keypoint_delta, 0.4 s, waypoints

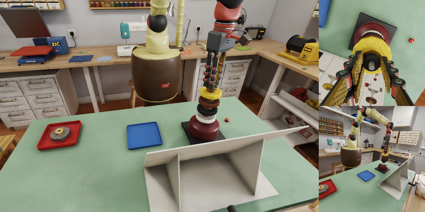R 204 279 565, 0 100 0, 80 0 59, 30. Base. Camera 547, 0 57 82, 100 0 0

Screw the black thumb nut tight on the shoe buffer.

R500496501524500518476500483 B500500500
